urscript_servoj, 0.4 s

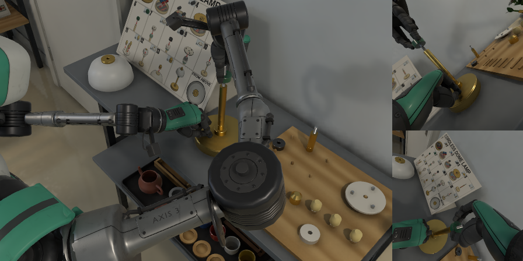R joints 122 40 -95 87 94 -65 19, 606 -104 208, 0 -1 -100, 86 50 0, 25, tips 14 25 124, 23 62 125, 6 67 126, -10 43 56, -22 42 51. L joints 54 20 -62 105 2 -56 50, 565 -94 21, 46 -24 -86, -76 40 -51, 0, tips 9 -54 119, 16 -58 127, 6 -44 70, -10 -42 61, -21 -40 56. Torso joints 200. Base. Camera -13 -540 770, 55 45 -71, 64 -77 1
servoj([2.1206, 0.6991, -1.6542, 1.5171, 1.6423, -1.1318, 0.3304]) # right
rq_move(190) # right
set_thumb([0.014, 0.025, 0.124]) # right
set_index([0.023, 0.062, 0.125]) # right
set_middle([0.006, 0.067, 0.126]) # right
set_ring([-0.010, 0.043, 0.056]) # right
set_little([-0.022, 0.042, 0.051]) # right
servoj([0.9493, 0.3477, -1.0857, 1.8397, 0.0414, -0.9746, 0.8661]) # left
rq_move(255) # left
set_thumb([0.009, -0.054, 0.119]) # left
set_index([0.016, -0.058, 0.127]) # left
set_middle([0.006, -0.044, 0.070]) # left
set_ring([-0.010, -0.042, 0.061]) # left
set_little([-0.021, -0.040, 0.056]) # left
set_torso([0.200])
set_base([0.000, 0.000, 0.0000])

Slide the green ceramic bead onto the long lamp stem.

servoj([2.0995, 0.7017, -1.6585, 1.5179, 1.6299, -1.1136, 0.3290]) # right
rq_move(230) # right
set_thumb([0.014, 0.035, 0.122]) # right
set_index([0.023, 0.061, 0.124]) # right
set_middle([0.006, 0.058, 0.122]) # right
servoj([0.9431, 0.3411, -1.0976, 1.7994, 0.0530, -0.9639, 0.8631]) # left
rq_move(254) # left
set_thumb([0.016, -0.048, 0.122]) # left
set_index([0.018, -0.042, 0.122]) # left
set_middle([0.007, -0.044, 0.069]) # left
set_ring([-0.010, -0.041, 0.061]) # left
set_torso([0.199])
